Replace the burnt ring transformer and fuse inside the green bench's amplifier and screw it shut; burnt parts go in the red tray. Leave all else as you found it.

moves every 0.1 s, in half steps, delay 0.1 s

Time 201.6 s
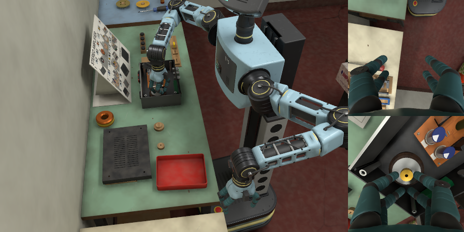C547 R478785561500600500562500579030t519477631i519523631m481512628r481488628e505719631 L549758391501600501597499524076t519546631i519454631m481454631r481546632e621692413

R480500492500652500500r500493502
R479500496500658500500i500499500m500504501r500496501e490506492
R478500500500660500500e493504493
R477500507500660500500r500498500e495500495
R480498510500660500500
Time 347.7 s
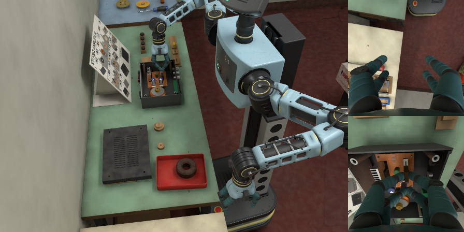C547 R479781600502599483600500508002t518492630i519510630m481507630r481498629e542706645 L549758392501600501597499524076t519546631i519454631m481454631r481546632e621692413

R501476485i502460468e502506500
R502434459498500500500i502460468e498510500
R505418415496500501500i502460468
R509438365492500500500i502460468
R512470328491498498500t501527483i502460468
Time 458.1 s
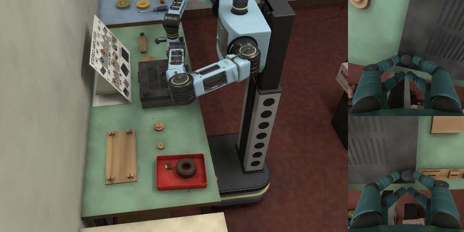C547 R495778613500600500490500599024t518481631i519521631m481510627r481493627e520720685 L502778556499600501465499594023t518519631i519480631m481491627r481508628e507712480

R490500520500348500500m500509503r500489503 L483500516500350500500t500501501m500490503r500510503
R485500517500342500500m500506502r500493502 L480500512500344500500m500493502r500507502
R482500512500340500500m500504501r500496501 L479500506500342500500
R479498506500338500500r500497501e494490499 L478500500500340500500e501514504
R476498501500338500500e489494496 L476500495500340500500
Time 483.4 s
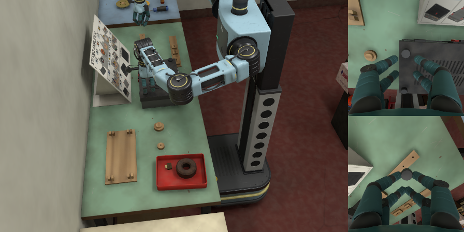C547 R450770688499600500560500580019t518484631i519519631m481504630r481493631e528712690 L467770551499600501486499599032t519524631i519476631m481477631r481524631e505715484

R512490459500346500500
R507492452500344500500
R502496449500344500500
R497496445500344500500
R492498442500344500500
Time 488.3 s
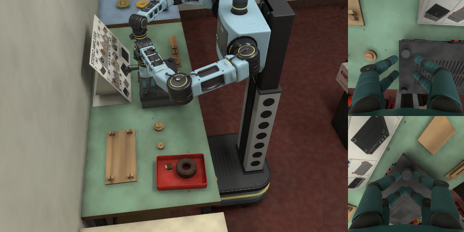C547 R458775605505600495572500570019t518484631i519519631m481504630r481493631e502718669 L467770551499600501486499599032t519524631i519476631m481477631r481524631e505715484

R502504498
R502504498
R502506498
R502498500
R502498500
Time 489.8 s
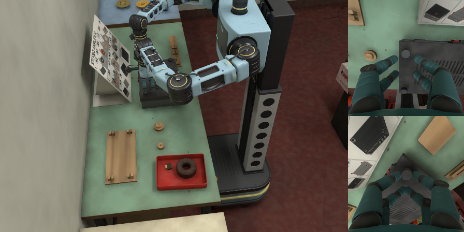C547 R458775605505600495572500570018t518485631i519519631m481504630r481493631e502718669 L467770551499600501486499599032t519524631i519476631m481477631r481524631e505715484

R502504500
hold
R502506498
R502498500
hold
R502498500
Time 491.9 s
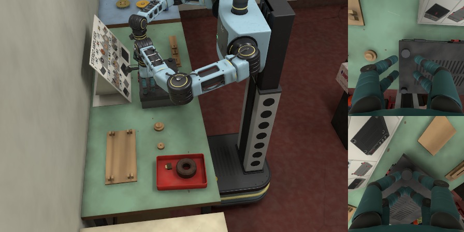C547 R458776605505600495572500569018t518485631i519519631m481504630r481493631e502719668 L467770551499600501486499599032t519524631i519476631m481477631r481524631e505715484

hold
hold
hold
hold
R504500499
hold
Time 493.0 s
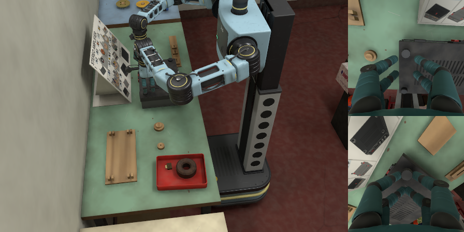C547 R458776605505600495572500570018t518485631i519519631m481504630r481493631e502719669 L467770551499600501486499599032t519524631i519476631m481477631r481524631e505715484

R504500499
hold
hold
R504500499
hold
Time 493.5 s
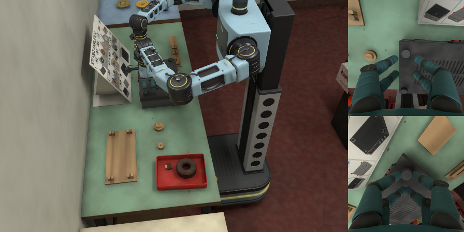C547 R458776605505600495572500570018t518484631i519519631m481504630r481493631e502719669 L467770551499600501486499599032t519524631i519476631m481477631r481524631e505715484

hold
hold
R502498500
R502496500498500498500
R500494502495500495500
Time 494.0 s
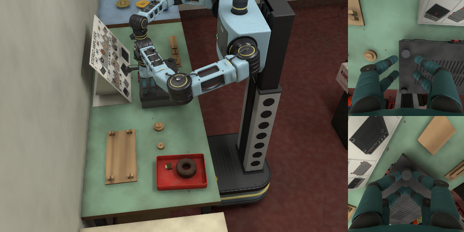C547 R458775605505600495572500570018t518484631i519519631m481504630r481493631e502719669 L467770551499600501486499599032t519524631i519476631m481477631r481524631e505715484

R500490502491500494500
R500492502493500493500
hold
hold
hold
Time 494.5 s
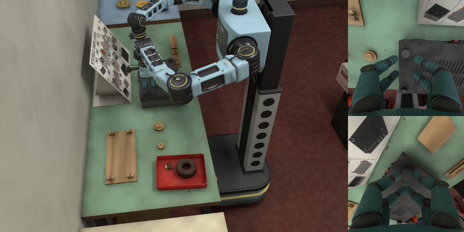C547 R458775606509599491572500569018t518484631i519519631m481504630r481493631e503719670 L467770551499600501486499599032t519524631i519476631m481477631r481524631e505715484

hold
R502498498505500505500
R501498496510500510500
R501500496513500514500
R501500496513500514500
hold
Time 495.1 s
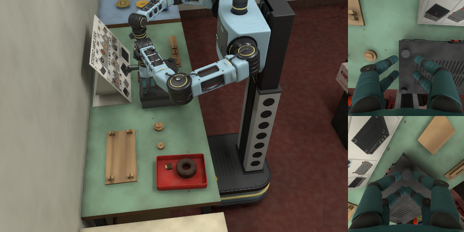C547 R458774606505600495572500569018t518484631i519519631m481504630r481493631e502718669 L467770551499600501486499599032t519524631i519476631m481477631r481524631e505715484

R502500498
R504500499502500502500
hold
hold
R502498500
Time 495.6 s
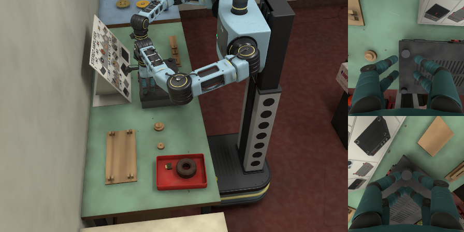C547 R458775605501600499572500570018t518484631i519519631m481504630r481493631e502718669 L467770551499600501486499599032t519524631i519476631m481477631r481524631e505715484

hold
R502500500
hold
R504504499
R504506499
R504506499
R502506500
R502506500
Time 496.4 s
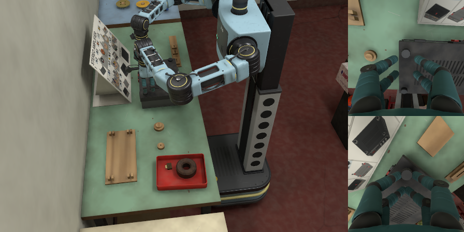C547 R458776605501600499572500570018t518484631i519519631m481504630r481493631e502718669 L467770551499600501486499599032t519524631i519476631m481477631r481524631e505715484

R502506500
R502506498
R502506498
R502506498
R502506500
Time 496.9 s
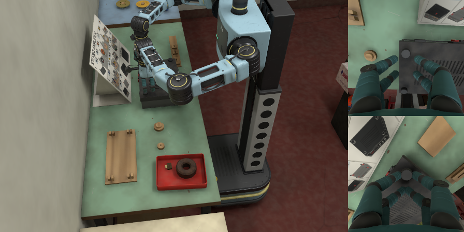C547 R458777605501600499572500570016t518485631i519518630m481503630r481494630e502719668 L467770551499600501486499599032t519524631i519476631m481477631r481524631e505715484

R502504500
hold
hold
L502512500500498500500
L502526500500496500500
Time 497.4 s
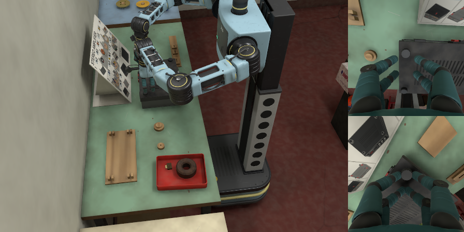C547 R458778606501600499572500570018t518484631i519519631m481504630r481493631e502719668 L467770551499600501486499599032t519524631i519476631m481477631r481524631e505715484

L504536497
L504538497500496500500
L502532498500496500500
L502526500500496500500
Rt500507498i500484494m500488494
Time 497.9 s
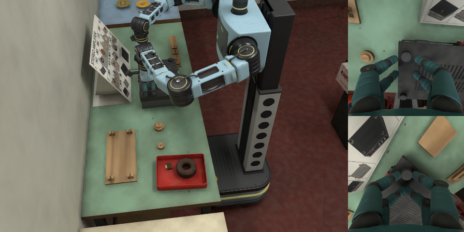C547 R458778605501600499572500570018t518484631i519519631m481504630r481493631e502719668 L467775551499600501484499599032t519524631i519476631m481477631r481524631e505718484

hold
L502502500
hold
hold
R502500498502500502500 Lt500495500i500505500m500505500r500495500
R502500500502502502500 L502500500500502500500
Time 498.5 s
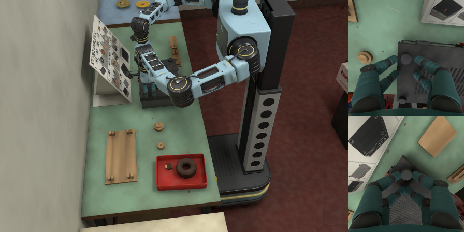C547 R458778606501600499572500569018t518484631i519519631m481504630r481493631e502719668 L467778551499600500483499598031t519524631i519476631m481477631r481524631e506719485

Lt500495500m500505500
L502502500500504500500t500495500i500505500m500505500r500496500
R502500500500504502500 Lt500495500i500505500m500505500r500496500
L502500500500504500500t500501500i500499500m500505500r500496500
R502500502500504500500 L502500498500504500500t500501500i500499500m500505500r500496500
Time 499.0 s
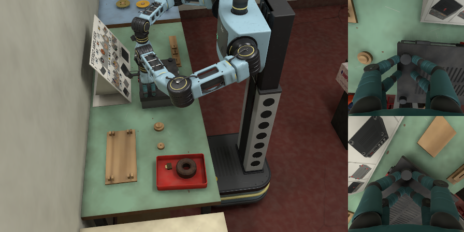C547 R458778606500600500573500569018t518484631i519518631m481504630r481493631e502719668 L467778551499600500484499599021t519518631i519481631m481483631r481518631e505719485

R502500502500504500500 L502500498500504500500m500505500r500496500
R502500500 L502500498500504500500m500505500r500496500
R502500500500504500500 L502498500500504500500m500505500r500496500
R502500500500504500500 L502498500500504500500m500505500r500496500
R502500500500504500500 L502498500500504502500m500505500r500496500
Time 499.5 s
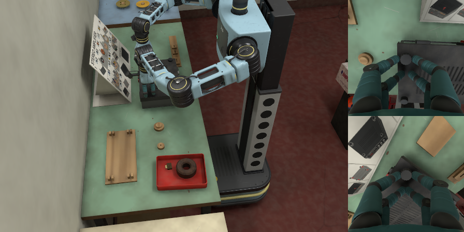C547 R458778606500600500574500567018t518484631i519518631m481504630r481493631e502719668 L467778551500600500487500599023t519519631i519480631m481490631r481512631e506719485

R502500500500504500500 L502498500500504502500m500504500r500496500
R502500500500506500500 L502500500500504500500t500496499i500506498m500504498r500497499
R502500500500510500500 L502500498500508500500t500492498i500511497m500508496r500492497
R500500498500516500500 L502500498500516500500t500490496i500515495m500512493r500488494
R497500496500530500500 L503498493500530500500t500491497m500511494
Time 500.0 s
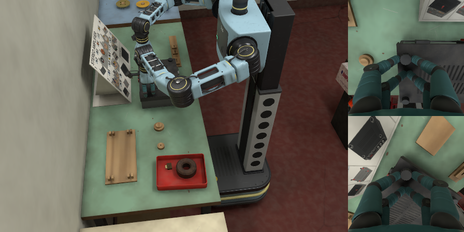C547 R458778605500600500577500564018t518483631i519518631m481504630r481493631e502720668 L467778551499600500490499599020t519517631i519481631m481495631r481508631e506719485

R495500495500550500500 L502498491500550500500i500514495
R491500494500582500500 L499500486500584500500e502492491
R485500495500614498500 L496500480500616500500e502488489
R479500498500638498500 L492500479502638500500e502486489
R478500500500648498500t500509497i500486494 L488498480502648500500e500486492
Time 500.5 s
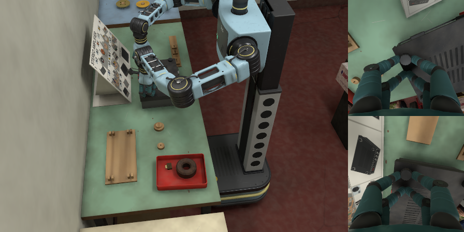C547 R456778605500600500598500520018t518483632i519518631m481504630r481493631e501720667 L467778548500600501539499592018t519516631i519482631m481496630r481507630e506718483

R479500506500652500500 L484498483500652500500e499486496
R480500510500654500500 L481498488500654500500e496488503
R485500515500654500500 L478498494500656500500e496492509
R488500519500654500500 L477498499500656500500e493490514
R494498522500654500500e505504505 L476498505500656500500
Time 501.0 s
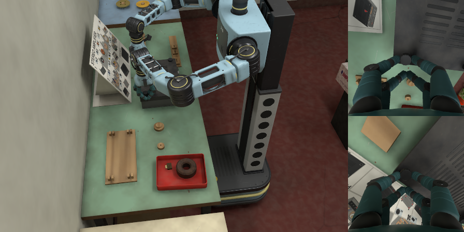C547 R452778606500600500567500426018t518483632i519517630m481504630r481493631e500722665 L463778545501600501599499513018t519517631i519482631m481496630r481507630e506716482

R499498523500654500500e506504507 L477498509500654502500
R503498524500654500500i499487495e508502511 L480498514500654502500
R507498523500654500500 L483500518500654502500
R513498522500652500500 L488498521500656500500
R516498519500652500500 L493498524500656500500
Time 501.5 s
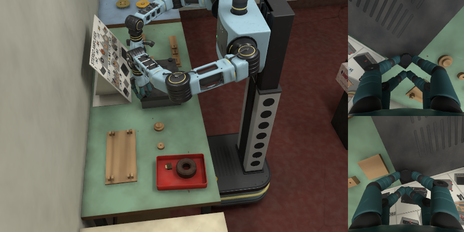C547 R452778610500600500469500405018t518483632i519517630m481504630r481493631e502723667 L458779546501600500560499420018t519517631i519483631m481496630r481507630e504714486

R520498516500652500500 L499498525500656500500
R523500512500654500500 L505498525500654500500e493498524
R526498507500654500500 L511498524500654500500e494496520
R527498503500654500500 L515498523500654500500e495492515
R526498497500654500500i499487495 L519500521502654500500e496494511
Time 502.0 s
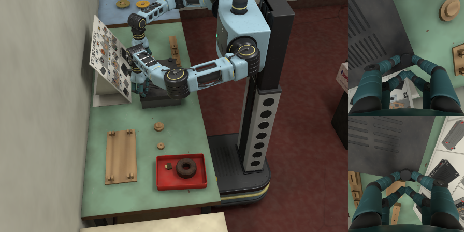C547 R455778613500600500402500480018t518483632i519517630m481504630r481493631e505725670 L457779551500600498460499409018t519517631i519483631m481496630r481507630e503714490

R525498493500654500500 L522500516502656500500e497496507
R524498487500654502500i499487495 L525500511502656500500e498496502
R521500481500654502500t501510497i499487495 L528500507500656500500
R516500478500654502500i499488495 L529500502500654500500
R511500475500654500500i499487495e495516487 L528498496500654500500
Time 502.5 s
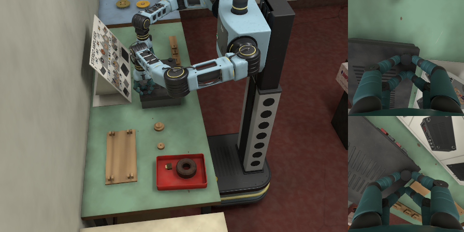C547 R458778611500600500434500575018t518483632i519517630m481504630r481493631e507728671 L461779555499600499400499491018t519517631i519483631m481496630r481507630e502712491

R507500474500654500500i499487495e492516483 L525498491500654500500
R503498475500646500500i499487495e490516480 L522498487500646500500
R500500482500606500500i499487495e493514485 L516500489500608500500
R500500490500562500500i499487495
Ri499486495
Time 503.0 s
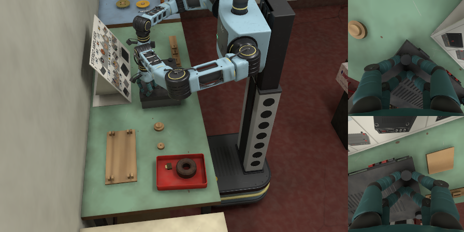C547 R459778608500600500520500598018t519484631i519518630m481504630r481493631e506731668 L465779553499600500434499575018t519517631i519483631m481496630r481507630e503712488

Ri499486495
Ri499486495
Ri499486495
Rt500507498i499490497m500491496r500510496 Lt500493497i500510497m500508496r500492496
R502498500500498500500t500502499i500496499m500497499r500503499 L502498500t500498499i500503499m500503499r500497499
Rt500499500i500501500m500501500r500499500 L502498500500498500500t500501500i500499500m500499500r500501500
R502498502500494500500t500497500i500503500m500503500r500497500 L500496500500494500500t500503500i500497500m500497500r500503500
R502498502500484500500t500495500i500505500m500505500r500495500 L500496500500484500500t500505500i500495500m500495500r500505500
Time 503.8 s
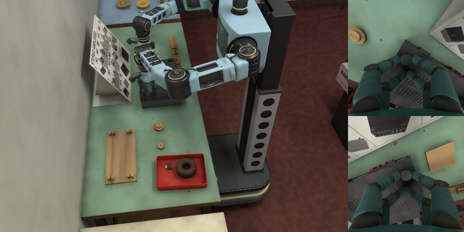C547 R459778608500600500526500596020t518483632i519519630m481504631r481492631e506731668 L466779553499600500438499579020t519518631i519482631m481495630r481508630e504712487

R504498509500444500500t500491499i500511500m500517500r500486499 L495498505500444500500t500509500i500491500m500484500r500513500
R503500516500398502500t500494499i500507500r500487500 L489498508500398500500t500505500i500494500m500484501r500513501e495498515
R499500523500364502500t500498500i500502501m500513500 L484498511500364500500t500501500i500499500
R495498524500348500500i500496500 L480498510500346500500i500502500
R490496522500342500500t500502500m500503500 L478498504500340500500m500497500
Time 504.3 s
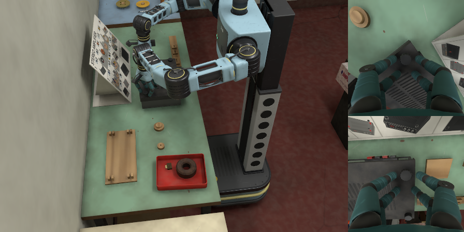C547 R459778609500600500483500599037t518475631i519528631m481520631r481479631e507730670 L464778554499600500411499545035t519525631i519474631m481480631r481521631e503712489

R488498519500340500500i500497500e497478507 L477498497500338500500e497504513
R482498514500338500500 L478498490500338500500r500501500e498502509
R479498508500338500500 L481500486500338500500e499502504
R476498503500338500500 L484500481500338500500e502504498
R477498497500338500500 L487500476500338500500e503508493
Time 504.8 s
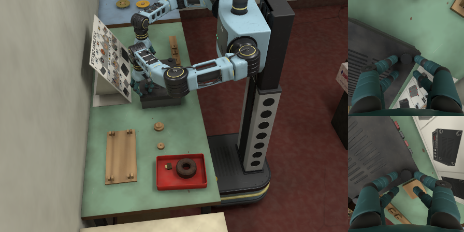C547 R457778613500600500405500531031t518476631i519523631m481523631r481477631e507726671 L458778554500600499419500441032t519524631i519476631m481477631r481523631e502713491

R478498492500338500500 L492500473500338500500e503504487
R481500488500340500500 L499500474498338500500
R484498483500340502500 L505500474498338500500
R488498480500340502500 L509498476500338500500
R491498475500338502500 L514498477500338500500e508502478
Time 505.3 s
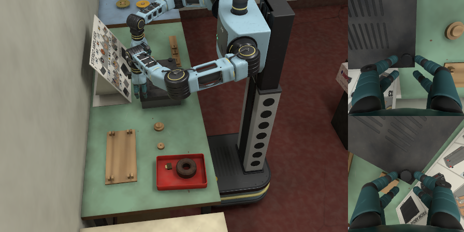C547 R453778611500600500430500429031t518476631i519523631m481523631r481477631e504724669 L457778549501600499517499401031t519524631i519476631m481477631r481523631e503714488

R496498472500338500500 L520498480500338500500
R503500473500338500500e484488483 L523498483500338500500
R507498472500338500500 L526498489500338500500
R514500477500338500500 L527500492500338500500
R516498480500340500500 L528500498500338500500
